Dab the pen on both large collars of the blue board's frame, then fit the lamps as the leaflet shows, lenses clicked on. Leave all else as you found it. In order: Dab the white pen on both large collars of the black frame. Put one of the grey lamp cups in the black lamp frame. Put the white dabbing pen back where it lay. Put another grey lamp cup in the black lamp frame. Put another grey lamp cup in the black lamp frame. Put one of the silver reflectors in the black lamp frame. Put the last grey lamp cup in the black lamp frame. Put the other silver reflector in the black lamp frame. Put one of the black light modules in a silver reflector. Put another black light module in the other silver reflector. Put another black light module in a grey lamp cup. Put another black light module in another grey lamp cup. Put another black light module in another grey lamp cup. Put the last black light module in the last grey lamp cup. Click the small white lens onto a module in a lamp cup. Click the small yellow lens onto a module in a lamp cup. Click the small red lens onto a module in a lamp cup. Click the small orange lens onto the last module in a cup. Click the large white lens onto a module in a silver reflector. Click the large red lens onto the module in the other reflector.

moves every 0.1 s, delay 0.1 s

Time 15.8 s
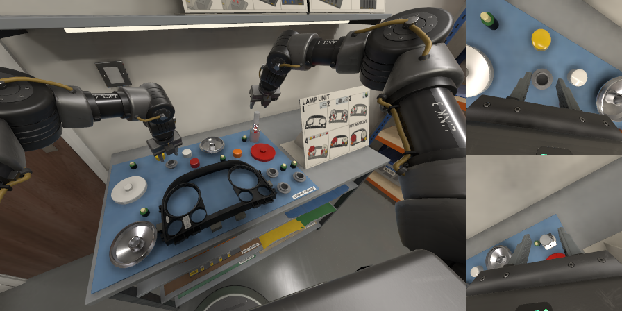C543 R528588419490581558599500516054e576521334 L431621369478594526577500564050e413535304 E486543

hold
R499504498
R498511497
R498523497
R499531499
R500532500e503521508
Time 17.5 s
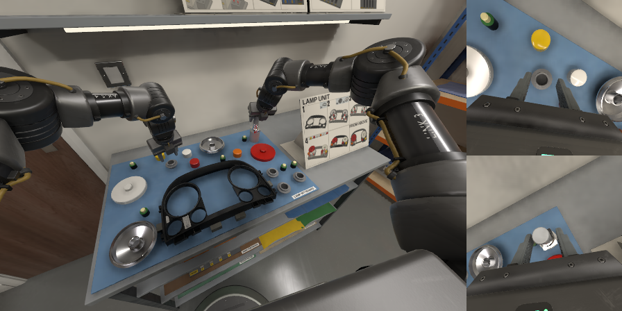C543 R527604418490581558599500516031e578531337 L431621369478594526577500564050e413535304 E486543

hold
hold
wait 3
R500486500
R500472500
R500463500
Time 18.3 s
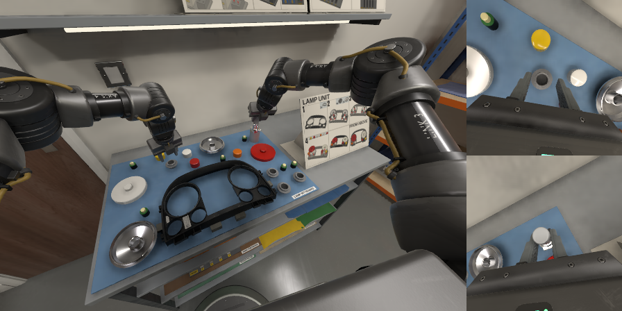C543 R527601418490581558599501516024e578528336 L431621369478594526577500564050e413535304 E486543

R499462497
R496454492
R493449484
R486458467e500469484
R479472451e502472484
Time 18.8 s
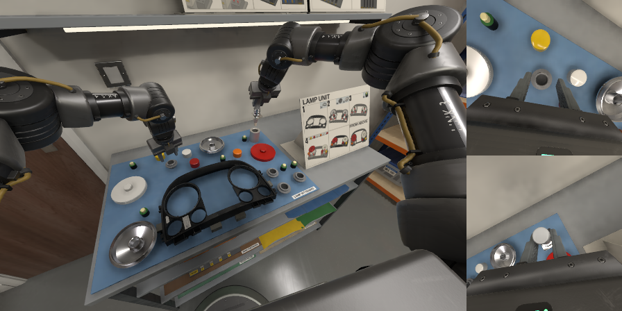C543 R526579413490581558599501516024e578515330 L431621369478594526577500564050e413535304 E486543

R476485442e502477486
R476494441e498481489
R475500441
R474503441
R474505440e480481489
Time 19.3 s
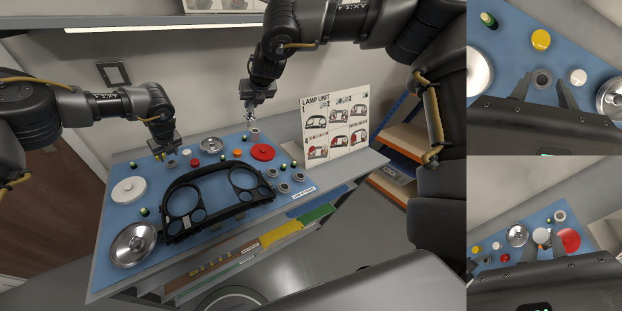C543 R514573384490580559599501516024e576505325 L431621369478594526577500564050e413535304 E486543

R474507440e473474484
R474509439e468476483
R475512440e464480485
R477516444e459480481
R480519452e458483482 L500500500
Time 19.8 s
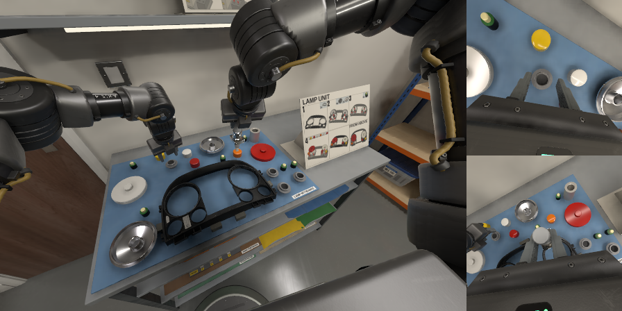C543 R501578354490580559599500516024e560494316 L431621369478594526577500564050e413535304 E486543

R485521465e465493490
R492520480
R497515492
R500509498
R500505499
